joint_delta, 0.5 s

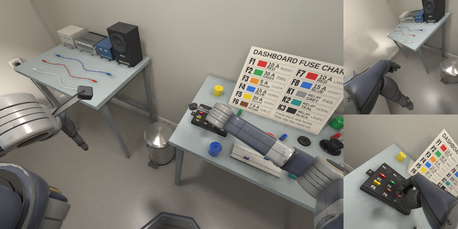R joints 29 56 -86 88 16 -83 77, 561 -113 45, 6 -4 -100, 95 -31 7, 0, tips 16 40 124, 24 54 125, 6 55 125, -10 43 56, -22 42 51. L joints 92 85 -68 144 66 -110 97, 303 337 233, 8 -5 -100, -58 -82 0, 96, tips 15 12 123, 21 -106 124, 4 -106 125, -13 -107 122, -28 -104 102. Torso joints 569. Base. Camera 108 14 625, 62 11 -77, 17 -99 0

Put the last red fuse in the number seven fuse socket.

R501506512502518495488510t500495500i500505500m500505500r500499500l501500500 L500500500500500500500500
